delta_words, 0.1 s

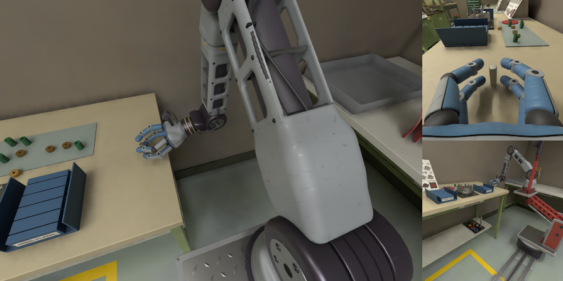R -223 473 382, -91 28 -30, -31 0 95, 28, tips 18 -22 147, 18 22 147, -18 22 146, -18 -22 146. Base. Head -19 49. Camera 1374, 0 76 65, 100 0 0

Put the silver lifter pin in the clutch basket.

R left 5 up 9 near 2 tipaway 4 tipright 13 close 1t500500499i500500500m500500500r500499500 B500500500
